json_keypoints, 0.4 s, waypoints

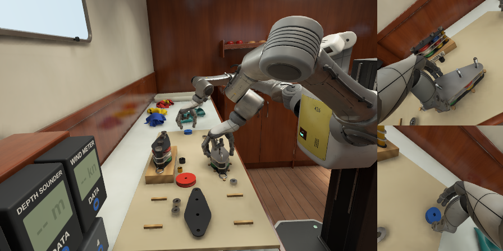R 634 -338 878, 0 1 -100, 100 0 0, 53, tips 13 17 134, 25 85 136, 7 85 135, -11 43 72. L 503 38 887, 2 -6 -100, -100 1 -2, 73, tips 11 -3 134, 26 -91 136, 7 -92 136, -12 -47 60. Base. Camera 593 818 1269, 3 -95 -32, -100 -1 -6
{"right": {"points": [633.8, -339.1, 998.3, 597.5, -338.3, 878.3, 670.1, -338.1, 878.3], "thumb": [13.0, 16.5, 134.0], "index": [25.3, 85.5, 135.6], "middle": [6.6, 85.2, 135.3], "ring": [-10.6, 43.4, 71.7]}, "left": {"points": [500.5, 45.6, 1006.5, 456.4, 38.5, 885.9, 549.0, 37.9, 887.6], "thumb": [10.7, -2.8, 134.0], "index": [26.0, -90.9, 135.5], "middle": [6.8, -92.3, 136.0], "ring": [-11.5, -47.0, 60.1]}, "base": [0.0, 0.0, 0.000]}

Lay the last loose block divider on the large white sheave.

{"right": {"points": [632.7, -338.9, 969.6, 602.8, -338.1, 849.5, 662.9, -338.0, 849.6], "thumb": [14.3, 22.7, 134.0], "index": [25.3, 77.5, 135.6], "middle": [6.6, 77.1, 135.3], "ring": [-10.6, 43.4, 72.0]}, "left": {"points": [519.8, 64.4, 1047.4, 470.9, 54.2, 926.8, 573.6, 62.8, 928.5], "thumb": [9.8, 2.7, 134.3], "index": [25.9, -100.7, 135.5], "middle": [6.8, -101.3, 135.4], "ring": [-11.5, -45.0, 65.1]}, "base": [-0.1, -0.1, 0.000]}
